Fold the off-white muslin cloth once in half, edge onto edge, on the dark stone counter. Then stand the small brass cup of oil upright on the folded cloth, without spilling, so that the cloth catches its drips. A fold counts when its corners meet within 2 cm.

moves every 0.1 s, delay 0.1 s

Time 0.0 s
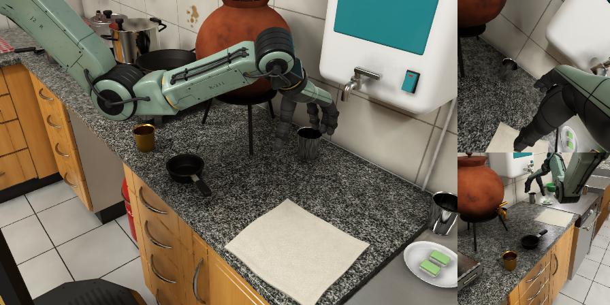C534 R545616446500600500577500563115t519487648i527625649m505626650r484626645e445587440

hold
Rm500498500
Ri497500500m500477498r500488501
Ri495500500m501448482r500451492
Ri493500499m502436455r502430465
Rm502454450r503440438
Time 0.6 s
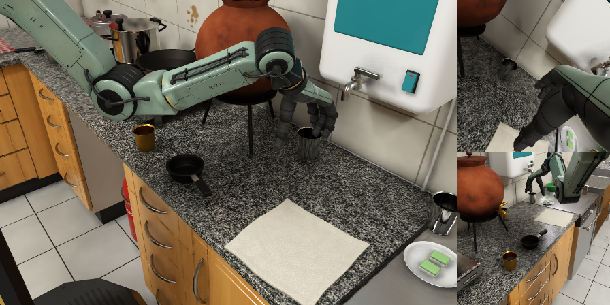C534 R545616446500600500577500563092t519487648i522623649m506572630r483576636e445587440

Rm502480464r504472445
Rm501495486
Rm500498492r500500491
Rm500500494
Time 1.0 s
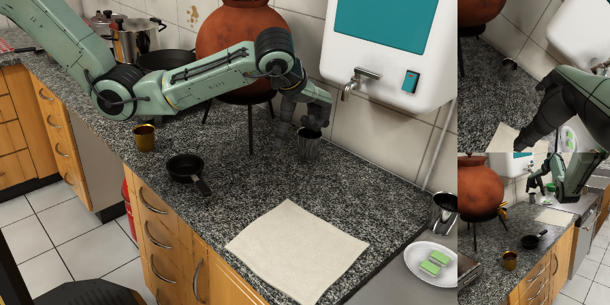C534 R545616446500600500577500563080t520487647i520621650m508552592r487548580e445587440

R500502500m500500496
R500507500e500507500
R500515500e500516500
R500521500e500521500
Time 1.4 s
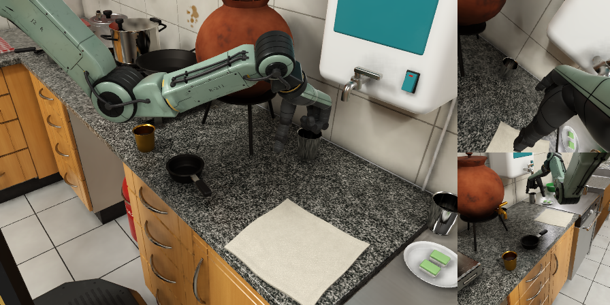C534 R545620446500600500577500563080t520487647i520621650m508553590r487548580e445590440

R500525500e499522500
R500524500e499522500
R500522500e499521500
R500519500e500520500
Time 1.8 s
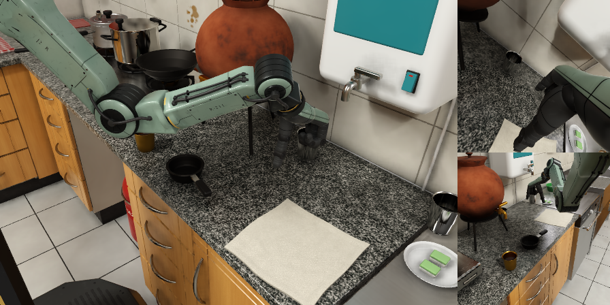C534 R545632446500600500577500563080t520487647i520621650m508553590r487548580e445600440

R499520500e500520500
R500519500e500520500
R500520500e500520500
R500519500e500520500
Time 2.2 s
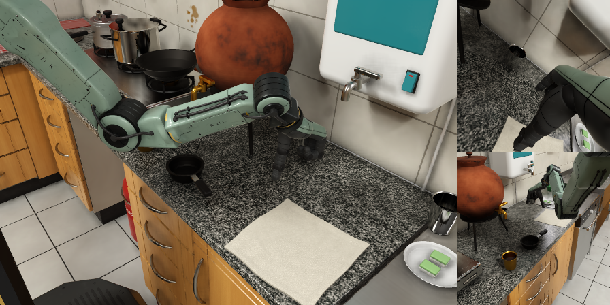C534 R545640446500600500577500563080t520487647i520621650m508553590r487548580e445609440

R499518500e500520500
R500515500e501519500
R500509501e502513500
hold
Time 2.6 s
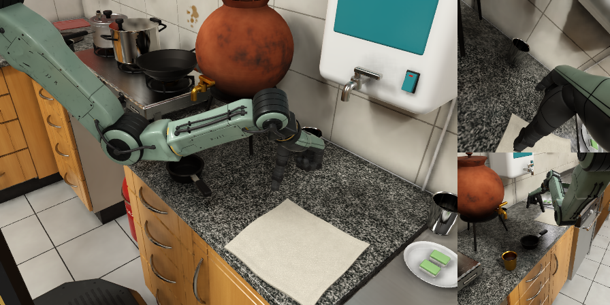C534 R545646446500600500577500563080t520487647i520621650m508553590r487548580e445617440

R500499500
hold
hold
hold
R503502496500504500500t500503501i500497500
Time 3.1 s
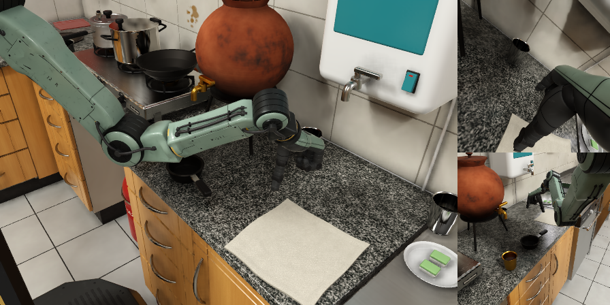C534 R545646446500600500577500563080t520487647i520621650m508553590r487548580e445617440

R505502492500508499500t500507501i500494500
R507502488501512499500t500510501i500492500
R510503485501515499500t500510500i500494499
R511503484500516499500t500510500i500493499
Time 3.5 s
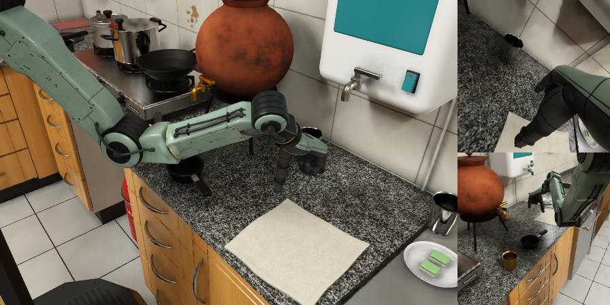C534 R549647441501600501587499549065t520497649i520611650m508553590r487548580e444617439

R511503484500516498500t500510500i500492500
R511503484500517498500t500511500i500490500
R511503484500517498500t500511500i500489500
R512503485500516498500t500511500i500489500
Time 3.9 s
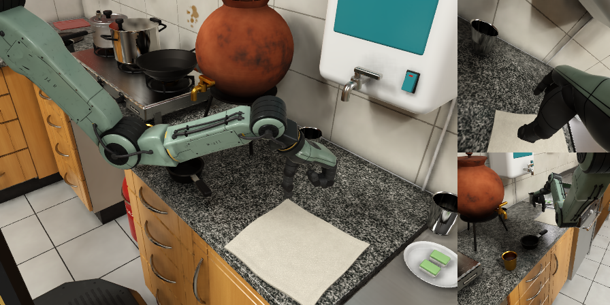C534 R553648434503600501596497528049t520509649i520601650m508553590r487548580e444618439

R513503485499517498500t500510500i500489500
R513503485499517498500t500510500i500489500
R513503486499517498500t500509500i500495500
R514502486499517498500t500509500i500495500
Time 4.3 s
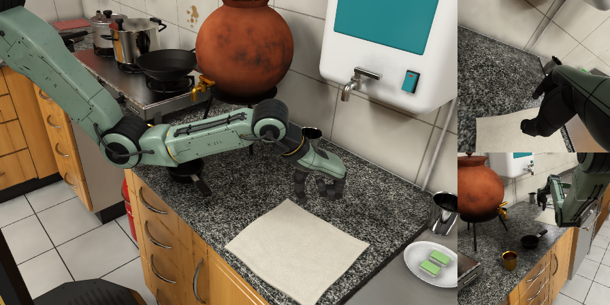C534 R559650427505600500600495502030t520521649i520588650m508552590r487548580e445617439

R514502486499517498500t500501499i500495499m500500499r500500499
R514503487499516498500t501510498i502485497m500500497r500501497
R514503487499516498500t500501500i500499500m500500501r500501500
R515502487499517498500t500502500i500499500m500500501r500500501
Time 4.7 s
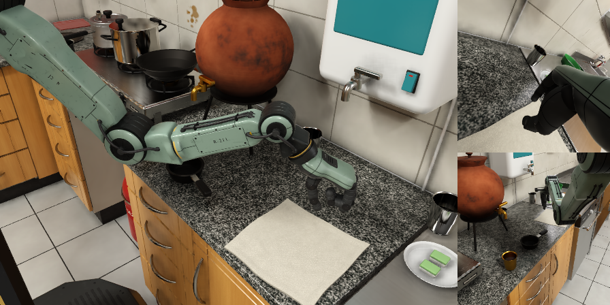C534 R565651421507600498597493477016t520529648i521578649m508552588r487549578e449614440

R515503487499517499500t500509499i500494499m500500498r500500498
R514502488499516499500t499499501i499503501m500500501r500500501
R513502490499514498500i499505501m500500501r500500501
R511501492499512498500
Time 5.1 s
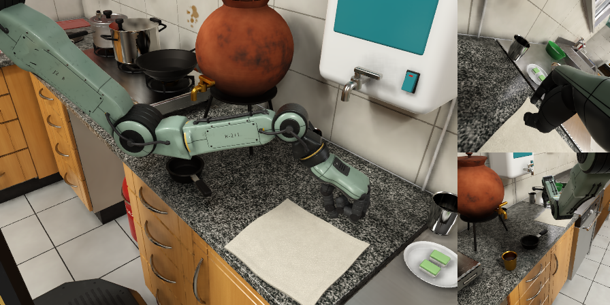C534 R571652414508600496588491453014t520532648i521579650m508552589r487549579e454609441

R507501494499509499500t500498500
R504500497
hold
hold
